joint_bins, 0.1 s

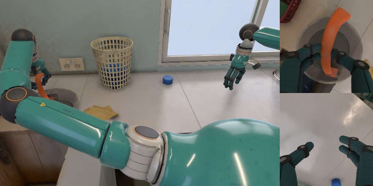R joints 127 74 -82 98 109 -94 -73, 515 -225 1005, 0 1 -100, -57 82 0, 54, tips 0 -36 146, 12 35 147, -12 35 147. L joints 96 101 -57 64 -88 86 -74, 530 651 1031, 31 15 -94, 46 -89 1, 18, tips 0 18 145, 12 -17 146, -12 -18 146. Torso joints 392. Camera -231 260 1467, 83 -6 -55, -7 -100 0

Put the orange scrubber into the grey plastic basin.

128 128 128 128 128 128 128 112 128 128 128 128 128 128 128 128 128 125 127 127 128 129 125 128 6 128 128 128 128 128 128 128 128 128 128
